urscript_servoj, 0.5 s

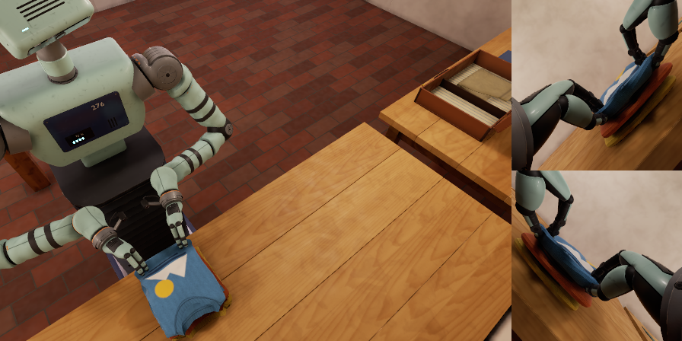R joints 26 42 -66 128 -22 -78 104, 415 -76 844, 64 16 -75, 73 18 66, 4, tips 12 29 104, 18 45 106, 3 45 106. L joints 18 31 -59 125 -26 -73 91, 414 46 844, 65 -15 -75, -73 17 -67, 4, tips 12 -30 104, 18 -46 106, 4 -47 106. Torso joints 233. Base. Camera 879 -46 1713, -49 38 -78, 61 79 0
servoj([0.4457, 0.7358, -1.1514, 2.2314, -0.3899, -1.3612, 1.8065]) # right
rq_move(243) # right
set_thumb([0.012, 0.029, 0.104]) # right
set_index([0.018, 0.045, 0.106]) # right
set_middle([0.003, 0.045, 0.106]) # right
servoj([0.3173, 0.5426, -1.0314, 2.1795, -0.4594, -1.2809, 1.5940]) # left
rq_move(242) # left
set_thumb([0.012, -0.030, 0.104]) # left
set_index([0.018, -0.046, 0.106]) # left
set_middle([0.004, -0.047, 0.106]) # left
set_torso([0.233])
set_base([0.000, 0.000, 0.0000])

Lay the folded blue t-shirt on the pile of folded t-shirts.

servoj([0.4450, 0.7373, -1.1492, 2.2369, -0.3865, -1.3633, 1.8034]) # right
rq_move(186) # right
set_thumb([0.012, 0.022, 0.104]) # right
set_index([0.017, 0.056, 0.105]) # right
set_middle([0.003, 0.056, 0.105]) # right
servoj([0.3139, 0.5337, -1.0283, 2.1828, -0.4560, -1.2937, 1.5888]) # left
rq_move(187) # left
set_thumb([0.012, -0.023, 0.104]) # left
set_index([0.018, -0.057, 0.105]) # left
set_middle([0.003, -0.058, 0.105]) # left
set_base([0.000, 0.000, -0.0001])
